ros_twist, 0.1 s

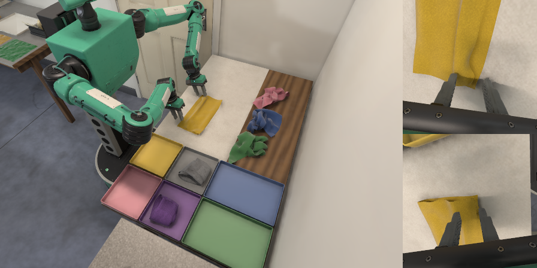R 423 31 59, 26 -1 -97, -96 5 -26, 30. L 443 278 31, 33 -2 -94, -94 5 -33, 44. Base. Camera 894 -695 1013, -26 56 -79, 91 42 0

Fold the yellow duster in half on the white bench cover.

right_twist: {linear: {x: -0.007, y: -0.002, z: 0.020}, angular: {x: 0.02, y: 0.11, z: 0.00}}
right_gripper: {position: 0.030}
left_twist: {linear: {x: -0.013, y: 0.001, z: -0.003}, angular: {x: 0.01, y: 0.10, z: 0.00}}
left_gripper: {position: 0.044}
cmd_vel: {linear: {x: 0.000, y: 0.000}, angular: {z: 0.00}}
